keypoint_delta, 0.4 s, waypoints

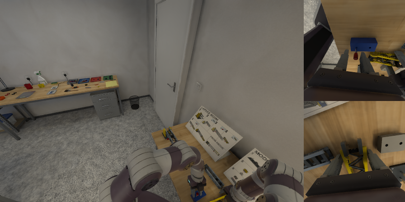R 483 900 169, 0 100 0, 25 0 -97, 76. L 277 835 194, 8 93 -35, 98 -2 18, 36. Base. Camera 917, 0 57 82, 100 0 0

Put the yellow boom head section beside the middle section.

R500500501514500446486500552 L501500500463501493534499506 B500500500
